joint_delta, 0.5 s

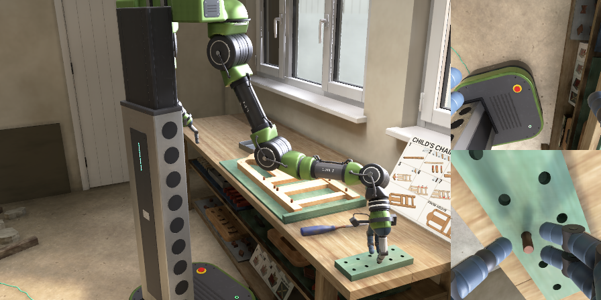R joints 74 21 73 -29 -72 -119, 194 -762 45, 9 3 -100, 64 76 8, 24, tips 0 -21 146, 12 20 147, -12 20 146. L joints 57 -20 129 39 -97 111, 276 399 115, 0 1 -100, 94 -35 -1, 111, tips 0 65 146, 12 -63 147, -12 -63 147. Torso joints 601. Base. Camera -853 -1361 774, 59 74 -32, 78 -63 -3

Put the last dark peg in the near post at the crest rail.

R501504474496521512501t500500500i500500500m500500500 Lt500500500i500500500m500500500 B500500500
